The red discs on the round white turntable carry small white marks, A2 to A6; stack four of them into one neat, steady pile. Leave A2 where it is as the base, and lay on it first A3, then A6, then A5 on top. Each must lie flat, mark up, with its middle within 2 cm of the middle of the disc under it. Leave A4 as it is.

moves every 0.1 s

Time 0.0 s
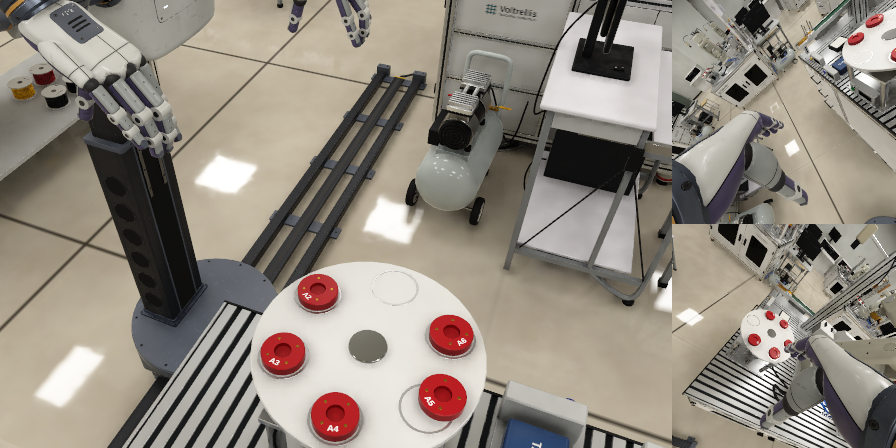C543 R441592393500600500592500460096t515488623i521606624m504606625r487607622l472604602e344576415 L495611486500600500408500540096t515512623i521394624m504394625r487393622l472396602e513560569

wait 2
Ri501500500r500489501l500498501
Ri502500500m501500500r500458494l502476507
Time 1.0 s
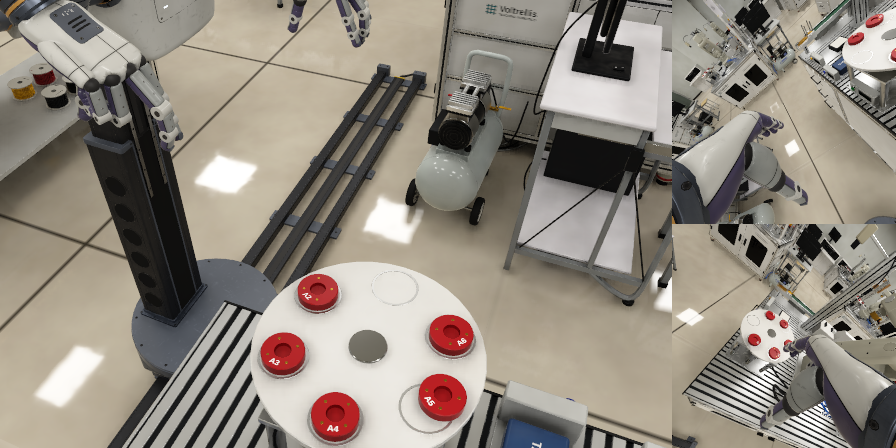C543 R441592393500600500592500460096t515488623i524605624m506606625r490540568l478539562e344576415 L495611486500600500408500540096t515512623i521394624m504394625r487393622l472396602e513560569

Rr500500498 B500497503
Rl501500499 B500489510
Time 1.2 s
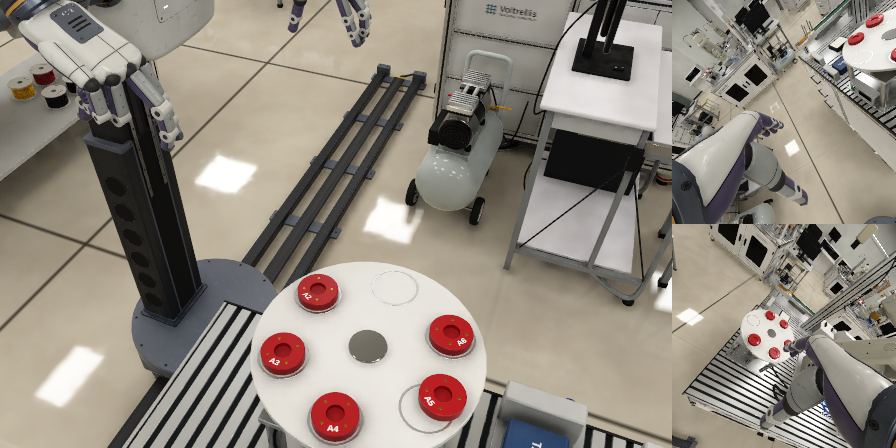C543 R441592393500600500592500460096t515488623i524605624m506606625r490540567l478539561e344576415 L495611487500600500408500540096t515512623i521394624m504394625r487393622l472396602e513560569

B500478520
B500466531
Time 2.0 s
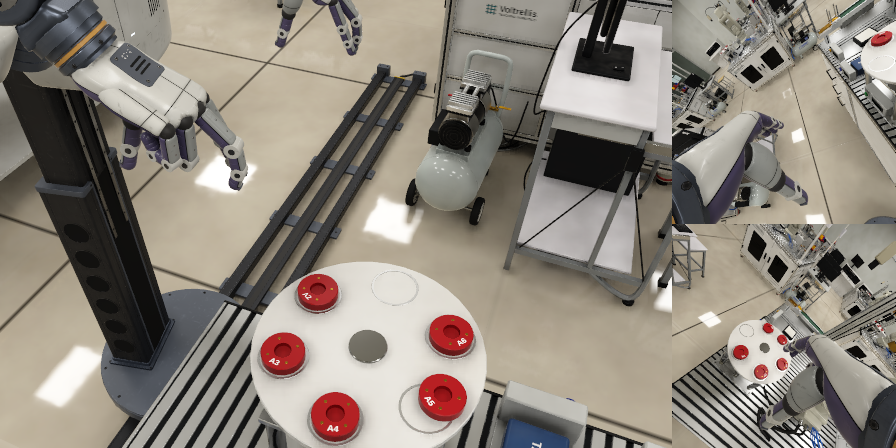C543 R462592372500600500599500484096t515488623i524605624m506606625r490540566l479539560e362576369 L491611476500600500401500516096t515512623i521394624m504394625r487393622l472396602e488560561

B485435559
B483438557
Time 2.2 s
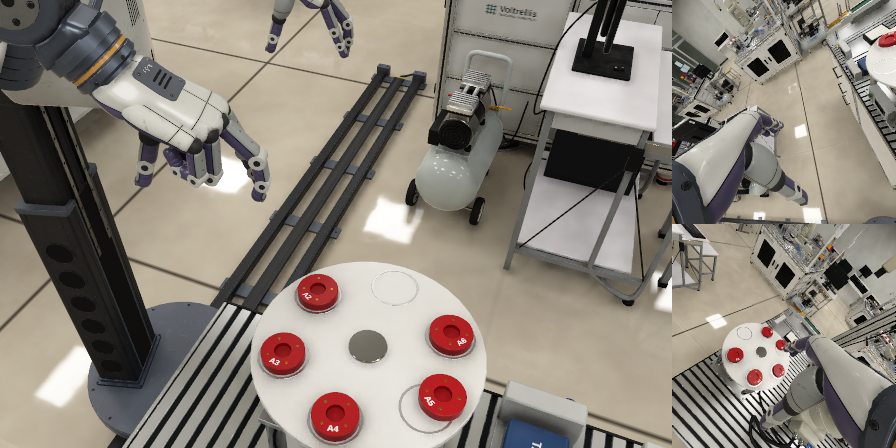C543 R467592367500600500600500493096t515488623i524605624m506606625r490540566l479539560e369576355 L487610472500600500400500507096t515512623i521394624m504394625r487393622l472396602e477560557

B482446552
B482454545
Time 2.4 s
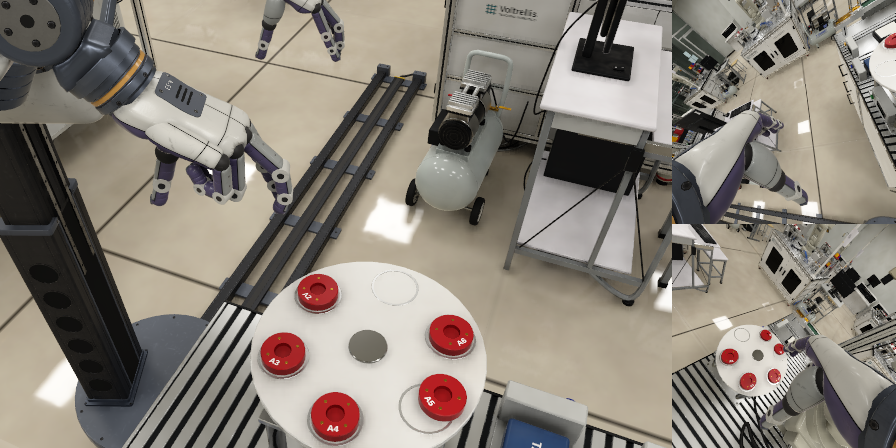C543 R472592362500600500600500500096t515488623i524605624m506606625r490540566l479539560e375576343 L484611468500600500400500500096t515512623i521394624m504394625r487393622l472396602e467560553

B484463537
B488472528
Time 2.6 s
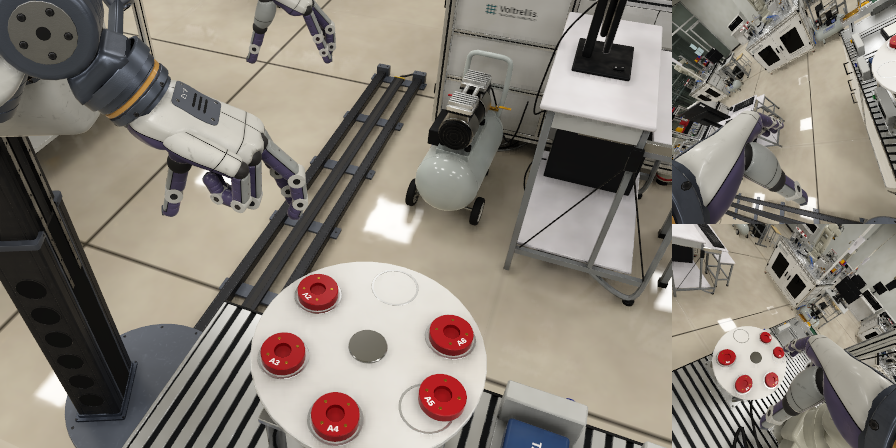C543 R475592359500600500600500506096t515488623i524605624m506606625r490540566l479539560e379576335 L481611467500600500400500494096t515512623i521394624m504394625r487393622l472396602e460560550

B492483518
B496493508
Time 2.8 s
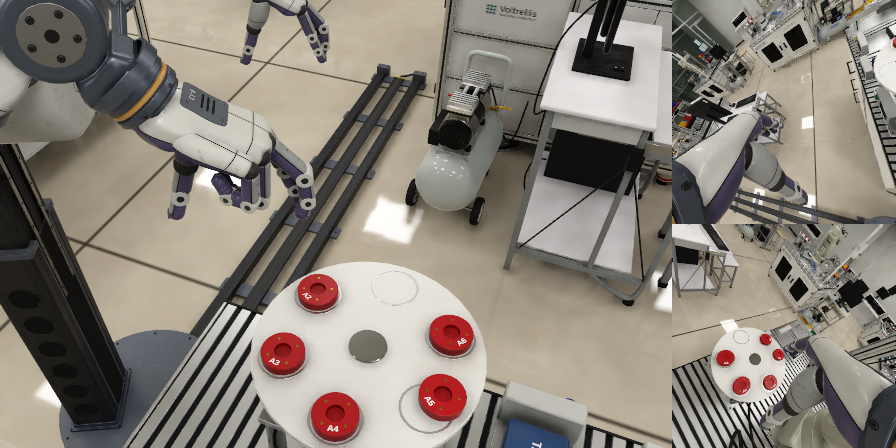C543 R477592358500600500600500509096t515488623i524605624m506606625r490540566l479539560e382576331 L479610466500600500400500491096t515512623i521394624m504394625r487393622l472396602e456560548

hold
hold
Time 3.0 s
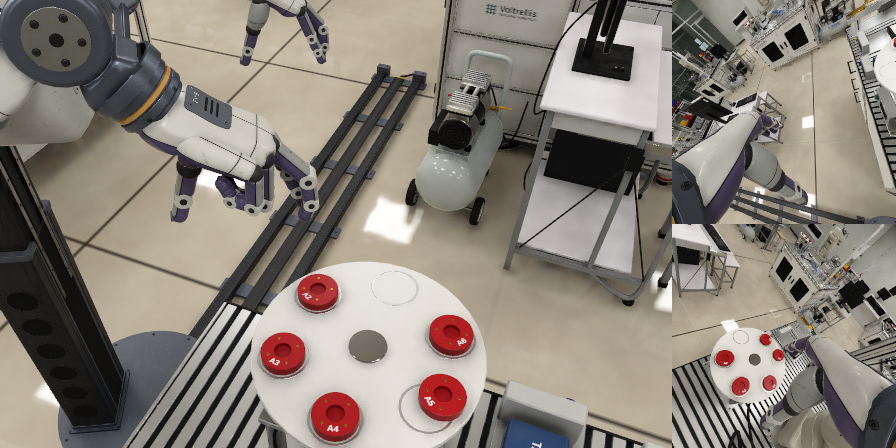C543 R477592358500600500600500509096t515488623i524605624m506606625r490540566l479539560e382576331 L479611466500600500400500490096t515512623i521394624m504394625r487393622l472396602e455560548

hold
hold
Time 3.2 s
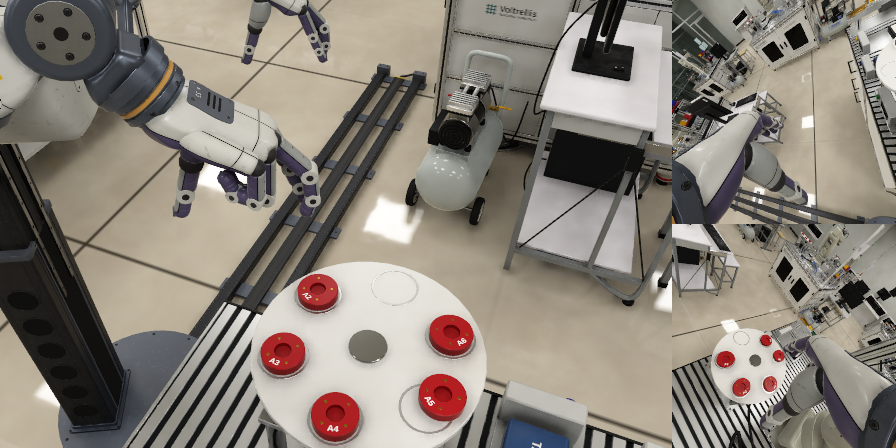C543 R478592360500600500600500509096t515488623i524605624m506606625r490540566l479539560e382576331 L480611467500600500400500491096t515512623i521394624m504394625r487393622l472396602e455560548

hold
hold
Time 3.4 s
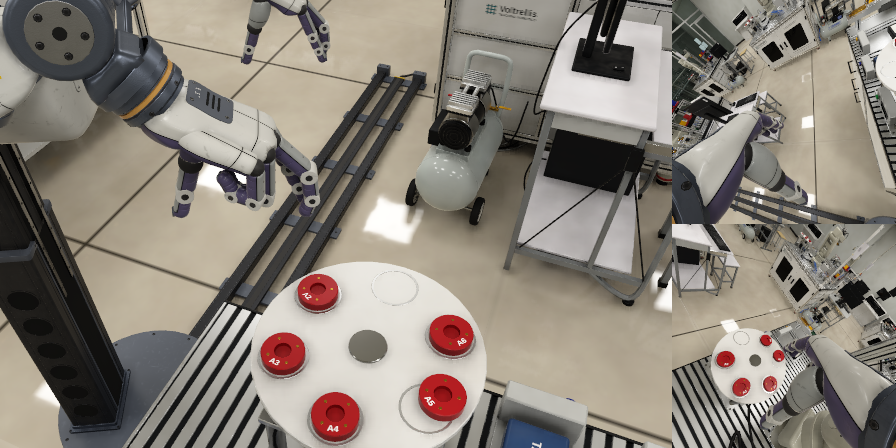C543 R477592359500600500600500509096t515488623i524605624m506606625r490540566l479539560e382576331 L479611467500600500400500491096t515512623i521394624m504394625r487393622l472396602e455560548

hold
hold
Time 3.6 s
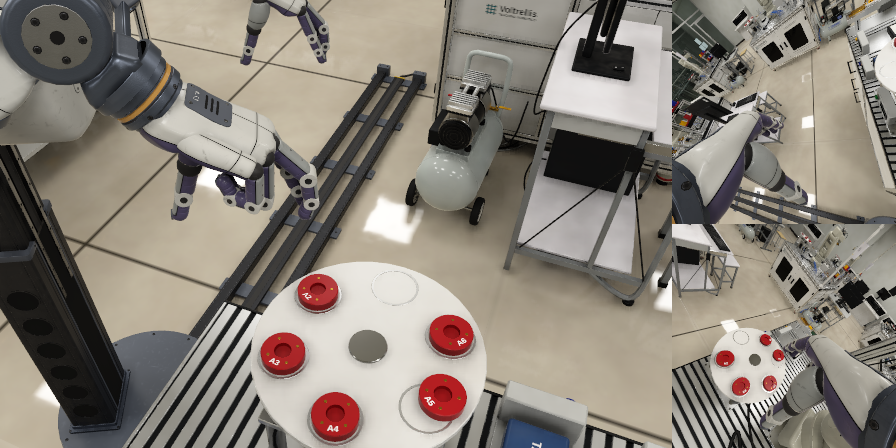C543 R477592359500600500600500509096t515488623i524605624m506606625r490540566l479539560e382576331 L479611466500600500400500491096t515512623i521394624m504394625r487393622l472396602e455560548

hold
hold
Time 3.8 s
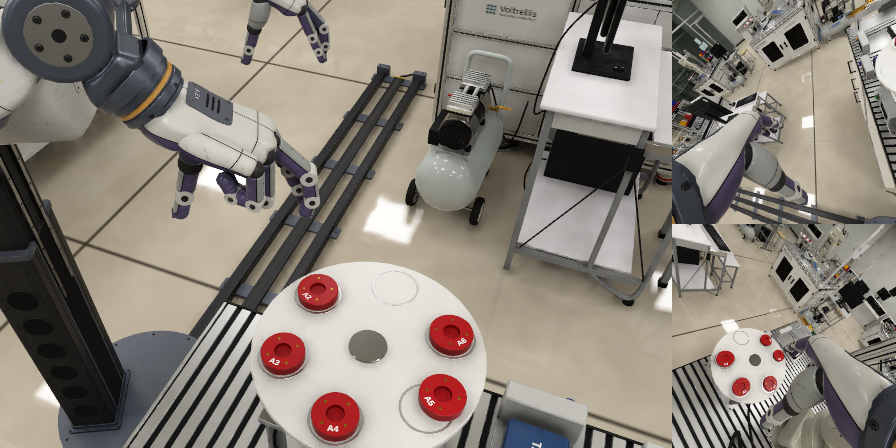C543 R477592359500600500600500509096t515488623i524605624m506606625r490540566l479539560e382576331 L479611467500600500400500491096t515512623i521394624m504394625r487393622l472396602e455560548

R500508500t500511501i500486501m500488500
R501516500
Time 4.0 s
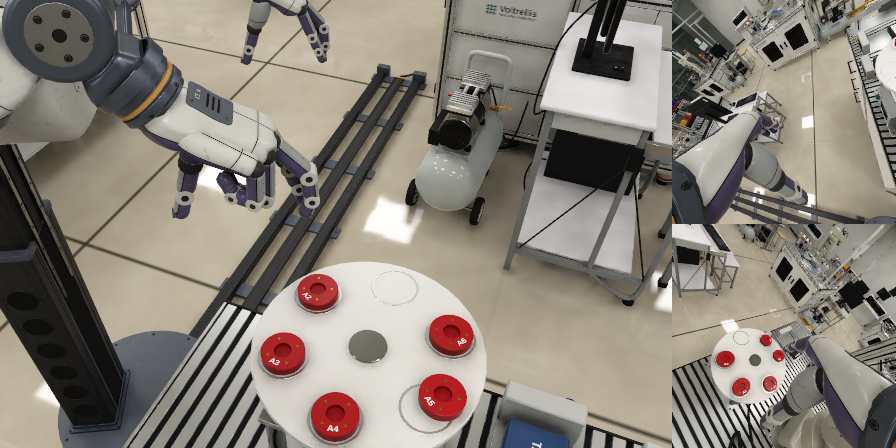C543 R477593359500600500600500509096t515490624i524602625m506604625r490540566l479539560e381576331 L479611467500600500400500491096t515512623i521394624m504394625r487393622l472396602e455560548

R502525500t500507501i500494500m500488500
R503530501t500505500i500498500
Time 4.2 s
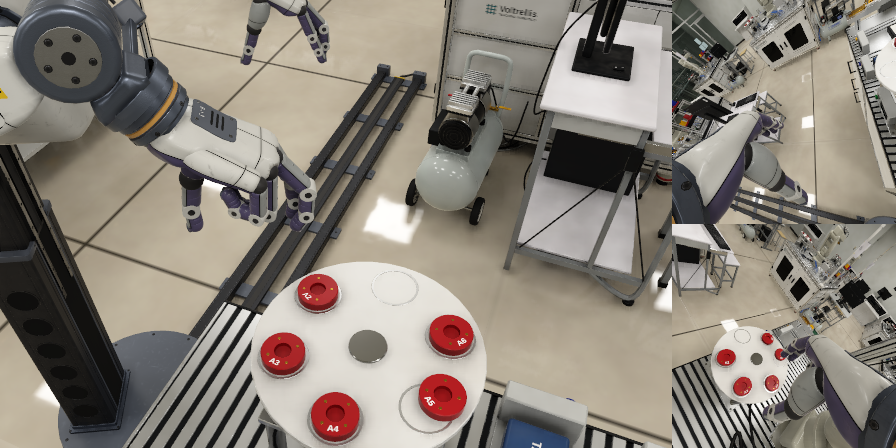C543 R478597359500600500600500509081t515498624i524593625m506595625r490540566l479539560e380575332 L479611466500600500400500491096t515512623i521394624m504394625r487393622l472396602e455560548

R504536502t500505501i500498500m500498500
R505540502t500515501i500491501m500495500r500501498l500500498
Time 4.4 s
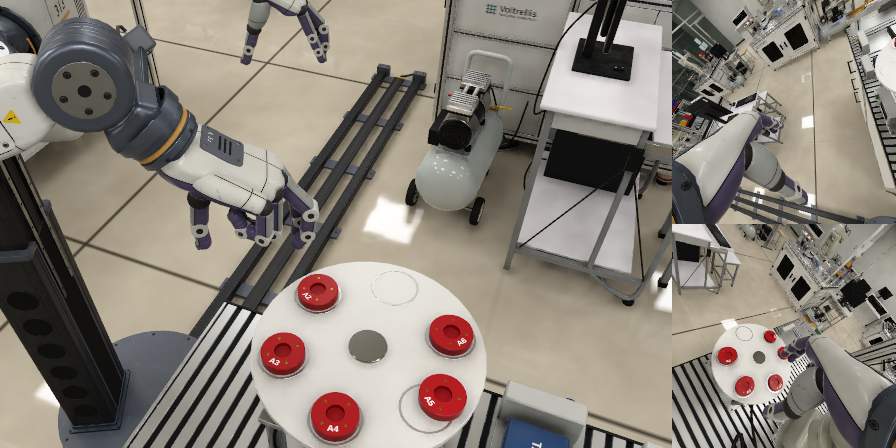C543 R479604360500600500600500509078t515500625i524593626m506593625r490540566l479539560e378575332 L479611467500600500400500491096t515512623i521394624m504394625r487393622l472396602e455560548

R505542501t500504500i500499500m500498500r500501500l500500499
R504542501t500512500i500495500m500493499r500500498l500500498
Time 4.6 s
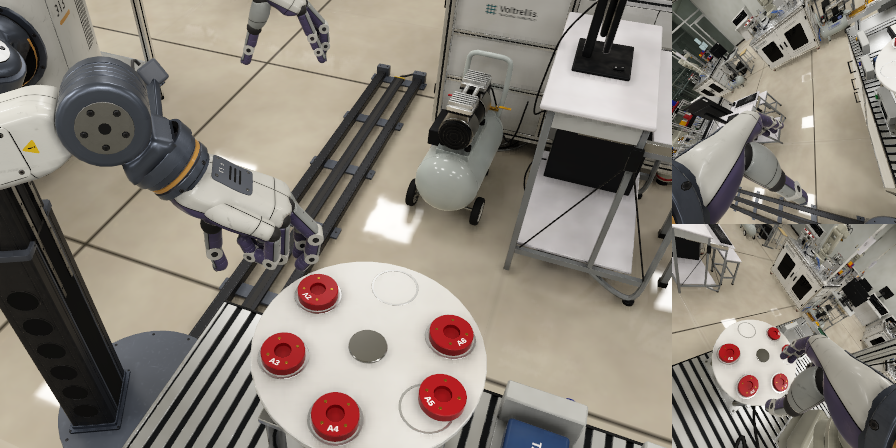C543 R480613360500600500600500509066t515508625i524588626m506590625r490541565l479539559e378574332 L479611467500600500400500491096t515512623i521394624m504394625r487393622l472396602e455560548

R504541501t500494499i500504499m500502500r500500501l500500501
R504539501
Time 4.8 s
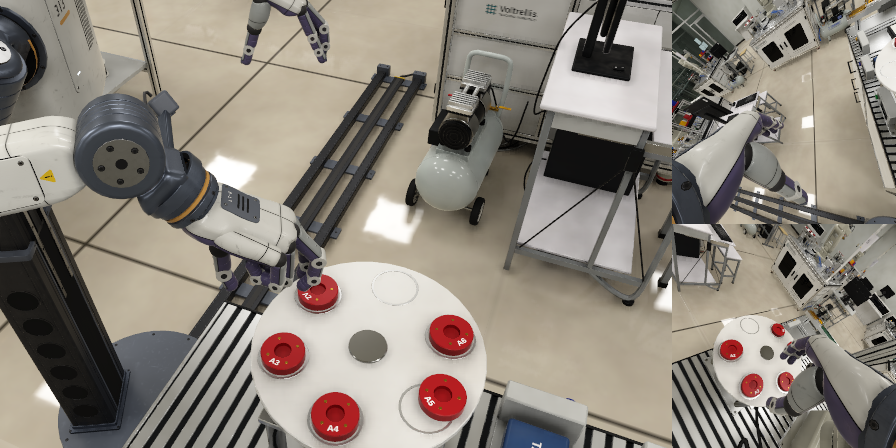C543 R480622360500600500600500509063t515510625i524588626m506588625r490540565l479539558e378574332 L479611467500600500400500491096t515512623i521394624m504394625r487393622l472396602e455560548

R504536501
R503534501
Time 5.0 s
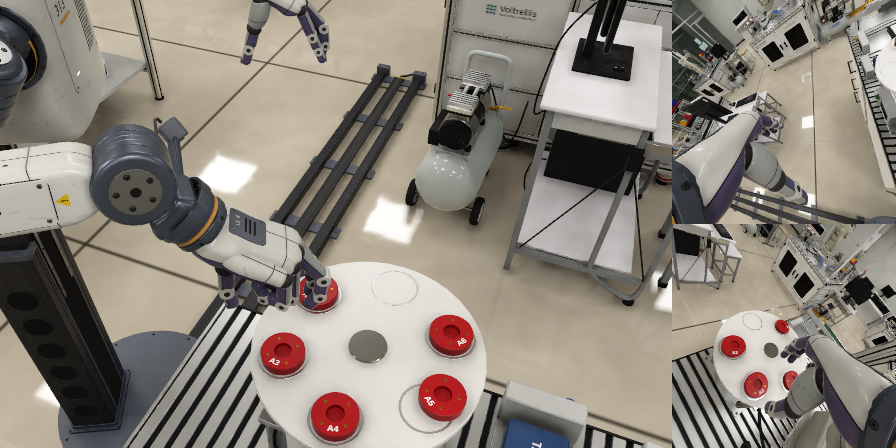C543 R481629360500600500600500509073t515503624i524592625m506591625r490541566l479539560e379574332 L479611467500600500400500491096t515512623i521394624m504394625r487393622l472396602e455560548

R502528501
R502521500
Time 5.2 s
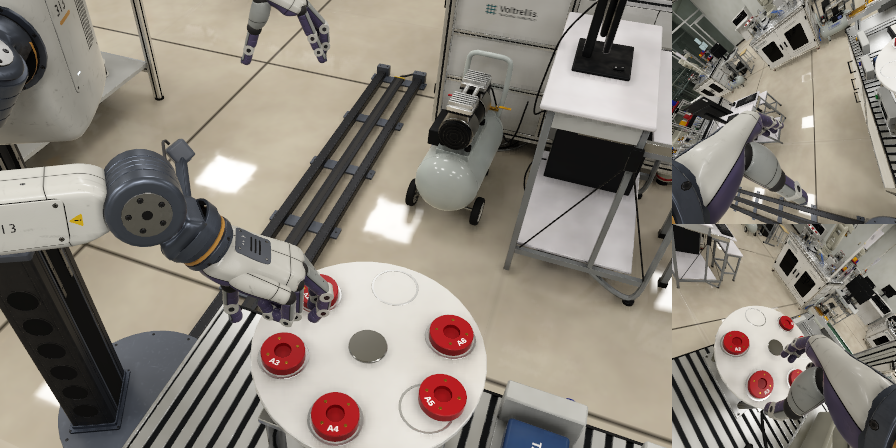C543 R482635360500600500600500509074t515502624i524592625m506592625r490541566l479539560e380574332 L479611467500600500400500491096t515512623i521394624m504394625r487393622l472396602e455560548

R501511500
hold
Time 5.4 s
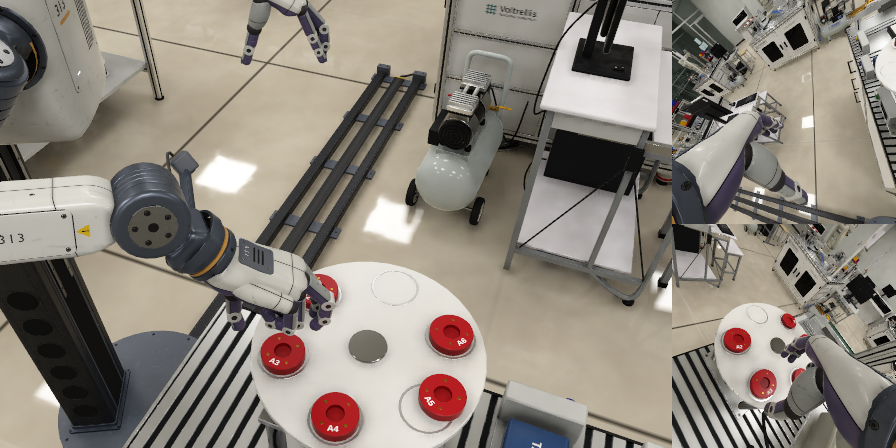C543 R482638360500600500600500509074t515502624i524592625m506592625r490541566l479539560e381575332 L479611467500600500400500491096t515512623i521394624m504394625r487393622l472396602e455560548

hold
hold
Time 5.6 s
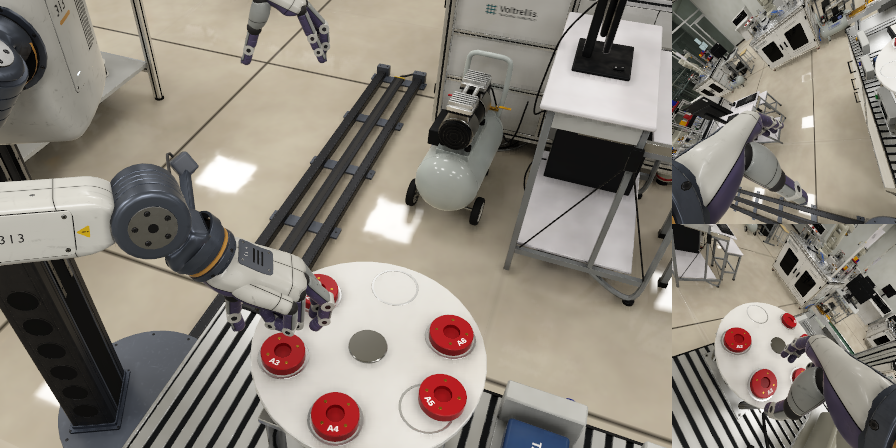C543 R482638360500600500600500509074t515502624i524592625m506592625r490541566l479539560e381575332 L479611467500600500400500491096t515512623i521394624m504394625r487393622l472396602e455560548

R500504500
R501508500
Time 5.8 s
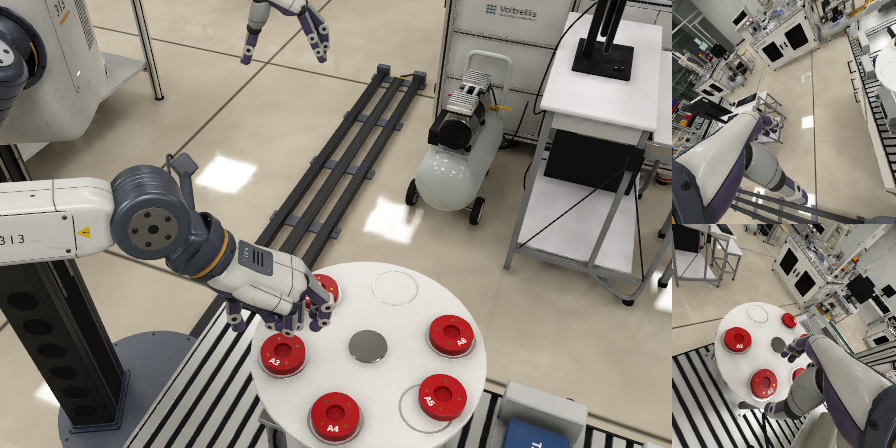C543 R482639360500600500600500509075t515502624i524592625m506592625r490541566l479539560e381575332 L479611467500600500400500491096t515512623i521394624m504394625r487393622l472396602e455560548

R501513500
R501516500
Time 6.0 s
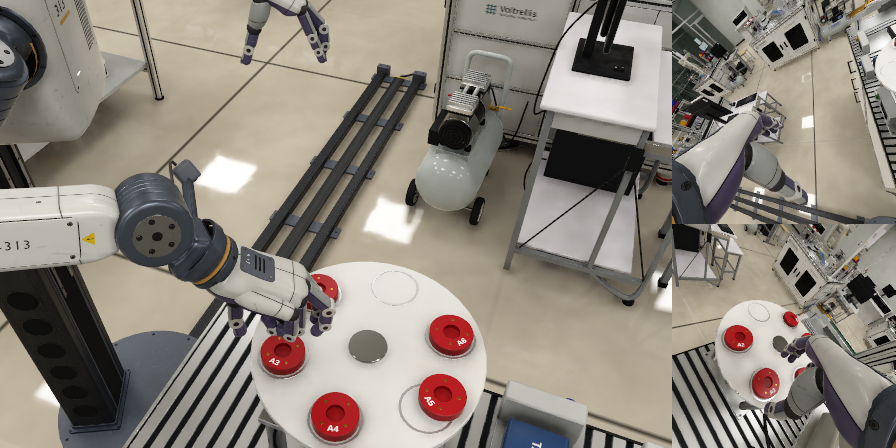C543 R482642360500600500600500509075t515502624i524592625m506592625r490541566l479539560e382575331 L479611467500600500400500491096t515512623i521394624m504394625r487393622l472396602e455560548

R501519500
R501519500
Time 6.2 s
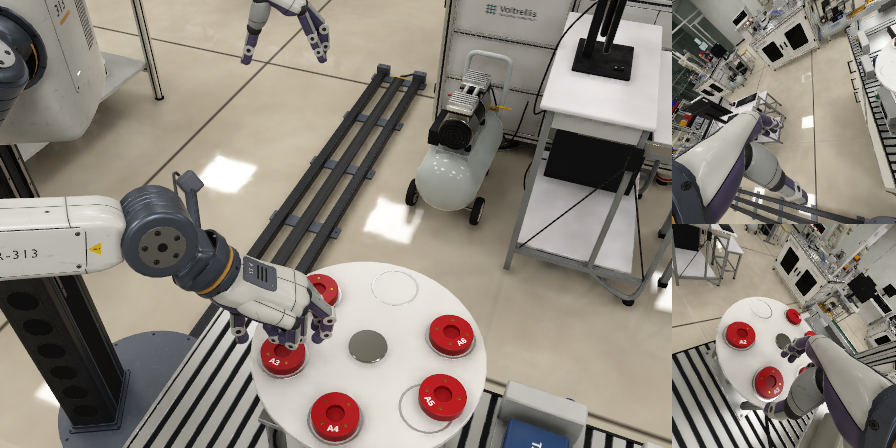C543 R483646361500600500600500509075t515502624i524592625m506592625r490541566l479539560e383576331 L479611467500600500400500491096t515512623i521394624m504394625r487393622l472396602e455560548

R500519499
R500517499
